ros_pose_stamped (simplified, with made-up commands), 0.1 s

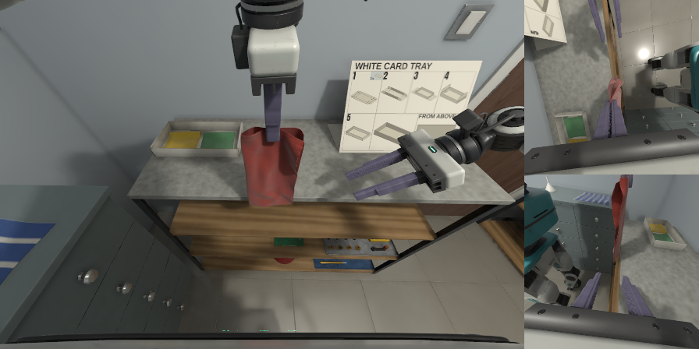R 417 -227 1010, 1 79 -61, 100 -1 -1, 50. L 425 -20 1155, 15 -6 -99, -99 1 -15, 2. Base. Head 0 49. Camera 148 0 1352, 66 0 -75, 0 -100 0
right_pose: {position: {x: 0.4165, y: -0.2266, z: 1.0097}, orientation: {x: -0.641, y: -0.629, z: -0.310, w: 0.312}}
right_gripper: {position: 0.0497}
left_pose: {position: {x: 0.4247, y: -0.0199, z: 1.1546}, orientation: {x: -0.699, y: 0.710, z: -0.073, w: 0.034}}
left_gripper: {position: 0.0023}
base: {forward: 0.0000, left: 0.0000, turn_left: 0.000}
head: {pan: 0.000, tilt: 0.848}

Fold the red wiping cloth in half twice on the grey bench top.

right_pose: {position: {x: 0.4165, y: -0.2266, z: 1.0098}, orientation: {x: -0.641, y: -0.630, z: -0.310, w: 0.311}}
left_pose: {position: {x: 0.4251, y: -0.0199, z: 1.1416}, orientation: {x: -0.701, y: 0.711, z: -0.061, w: 0.022}}
left_gripper: {position: 0.0002}
